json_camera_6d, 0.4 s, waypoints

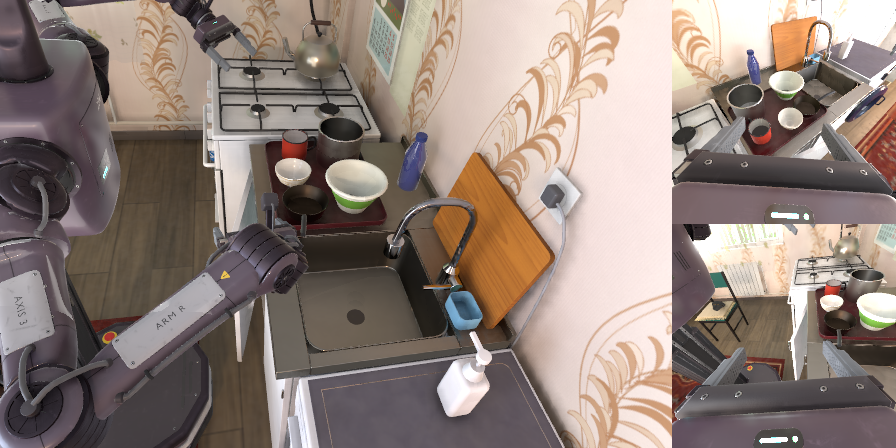R -168 10 840, -40 -26 88, 91 -15 38, 110. L -272 -467 1224, 69 71 15, -48 60 -64, 110. Camera 1707, 13 -71 -69
{"right": {"position": [-0.168, 0.010, 0.840], "rotation": [-0.033, -0.953, -0.300, 0.914, -0.150, 0.376], "gripper": 0.110}, "left": {"position": [-0.272, -0.467, 1.224], "rotation": [0.543, -0.373, -0.752, -0.477, 0.600, -0.642], "gripper": 0.110}}

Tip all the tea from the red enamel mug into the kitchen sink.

{"right": {"position": [-0.173, 0.027, 0.814], "rotation": [-0.018, -0.972, -0.236, 0.919, -0.109, 0.379], "gripper": 0.110}, "left": {"position": [-0.225, -0.380, 1.307], "rotation": [0.750, -0.431, -0.502, -0.098, 0.677, -0.729], "gripper": 0.110}}
